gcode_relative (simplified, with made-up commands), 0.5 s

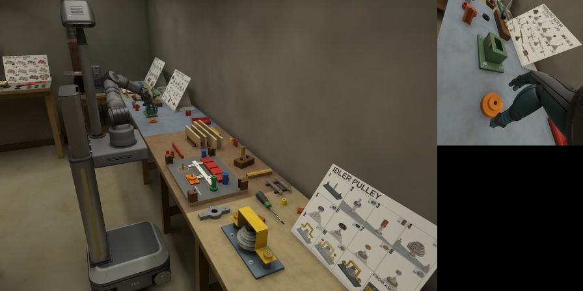R 334 495 68, 0 0 -100, 72 69 0, 74, tips 13 -4 105, 18 83 106, 3 82 105. Base. Camera -92 -1558 765, 39 82 -42, 91 -42 2

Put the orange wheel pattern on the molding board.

G91 G1 X-1.0 Y1.9 Z-8.5 A-0.3 B0.0 C0.0 S73.1
